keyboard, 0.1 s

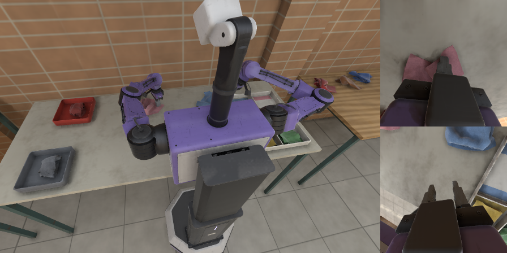R 223 651 795, -41 91 10, 74 27 61, 44. L -201 852 930, 0 100 1, 51 1 -86, 0. Base. Camera 1667, 2 76 65, 100 -3 0

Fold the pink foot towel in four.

L> r6 z10
